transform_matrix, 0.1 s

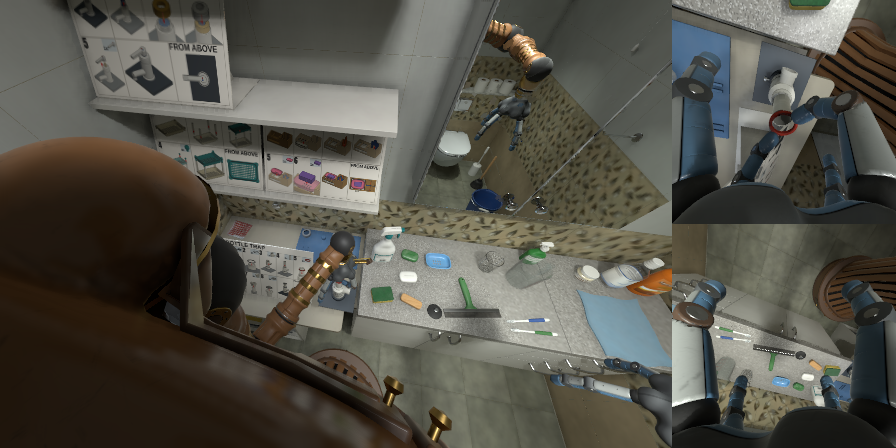R 389 -507 478, 0 0 -100, 0 100 0, 195, tips 0 -110 179, 109 0 179, 0 109 179, -109 0 179. L 409 229 214, -4 2 -100, -12 -99 -1, 33, tips 0 27 163, 116 0 177, -1 -26 163, -116 0 177. Base. Head 33 54. Camera 94 36 1122, 49 32 -81, 54 -84 0
right matrix: -1.000 0.001 -0.002 0.389 0.001 1.000 0.002 -0.507 0.002 0.002 -1.000 0.478; gripper: 0.195; thumb: 0.000 -0.110 0.179; index: 0.109 0.000 0.179; middle: 0.000 0.109 0.179; ring: -0.109 0.000 0.179
left matrix: 0.992 -0.121 -0.042 0.409 -0.121 -0.993 0.018 0.229 -0.044 -0.013 -0.999 0.214; gripper: 0.033; thumb: 0.000 0.027 0.163; index: 0.116 0.000 0.177; middle: -0.001 -0.026 0.163; ring: -0.116 0.000 0.177
base: 0.000 0.000 0.000
head: 0.574 0.944

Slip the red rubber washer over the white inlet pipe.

right matrix: -1.000 0.001 -0.001 0.389 0.001 1.000 0.001 -0.507 0.001 0.001 -1.000 0.478
left matrix: 0.992 -0.121 -0.042 0.410 -0.121 -0.993 0.009 0.230 -0.043 -0.004 -0.999 0.212; gripper: 0.018; thumb: 0.000 0.023 0.161; middle: 0.000 -0.020 0.160
